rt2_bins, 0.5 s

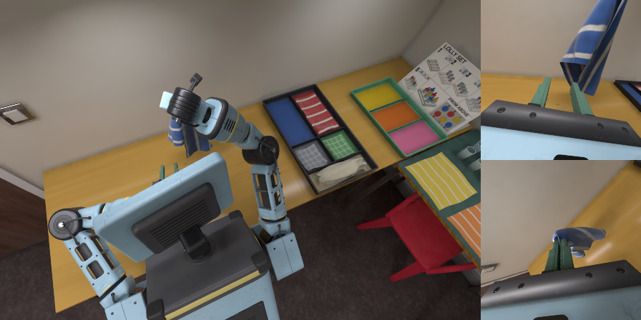R 572 -96 1294, 66 0 -75, -43 -82 -38, 3. L 483 8 1080, 95 -22 -22, -23 -97 0, 39. Base. Camera 9 -39 1943, 41 -22 -89, -41 -91 4

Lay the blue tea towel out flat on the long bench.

0 138 144 128 129 123 128 250 136 106 141 125 119 188 172 128 128 128
